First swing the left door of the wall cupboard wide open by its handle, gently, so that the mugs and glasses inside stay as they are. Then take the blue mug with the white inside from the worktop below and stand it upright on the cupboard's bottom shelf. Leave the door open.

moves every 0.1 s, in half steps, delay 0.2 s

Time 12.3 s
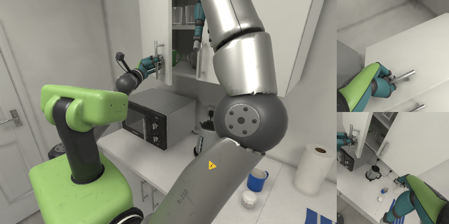C526 R524512376500600500557500582096t515488623i521606624m504606625r487607622l472604602e526531307 L489532459589469534536499407000t516454622i522448625m505455623r488453622l473447608e418606467

L482500502
hold
hold
hold
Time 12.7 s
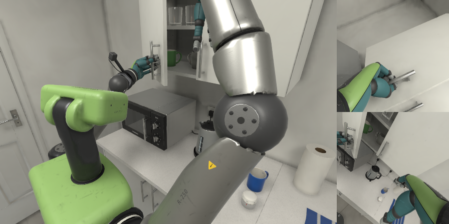C526 R524512376500600500557500582096t515488623i521606624m504606625r487607622l472604602e526531307 L485532458590469531532499405000t516454622i522448625m505455623r488453622l473447608e414606468

L496500502
L496500500500502500500
L494500500
L492500500500502500500
L488500498500504500500
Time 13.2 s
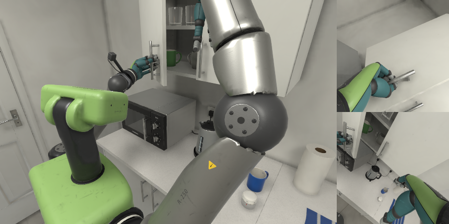C526 R524512376500600500557500582096t515488623i521606624m504606625r487607622l472604602e526531307 L484532457590469530532499405000t516454622i522448625m505455623r488453622l473447608e414606468

L486500498
L484500498500504500500
L482500498500506500500
L478500499500508500500
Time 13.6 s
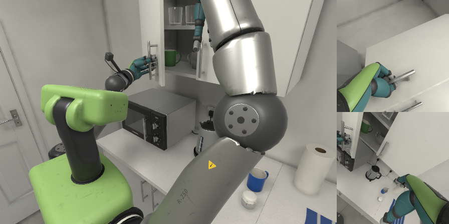C526 R524512376500600500557500582096t515488623i521606624m504606625r487607622l472604602e526531307 L482532457591469529530499404000t516454622i522448625m505455623r488453622l473447608e412607468

L474500499500508500500
L472500499500508502500e462504499
L470500499500508502500e458504499
L466500499500510500500e458510497
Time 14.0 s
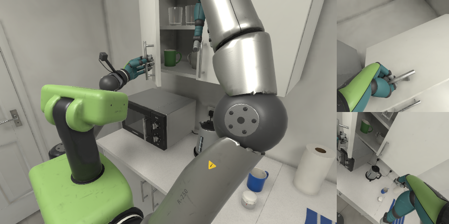C526 R524512376500600500557500582096t515488623i521606624m504606625r487607622l472604602e526531307 L478532456592469524525499403000t516454622i522448625m505455623r488453622l473447608e407609468

L466500499500510500500e456512495
L466500499500510500500
L466498501500510500500
L466500501500510500500
